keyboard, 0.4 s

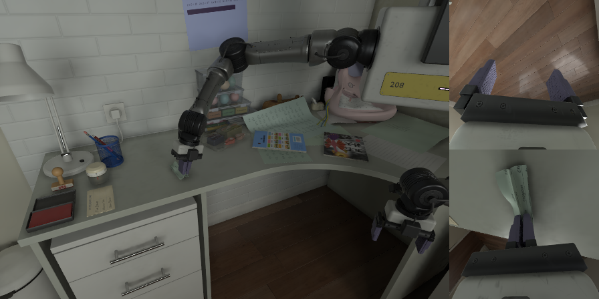R -146 488 721, -24 96 -16, 80 28 53, 3. L 462 532 453, 0 100 0, 92 0 -40, 94. Camera 1263, 0 49 87, 100 0 0

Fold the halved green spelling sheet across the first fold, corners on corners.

R> a5 s1 i8 l12 x1
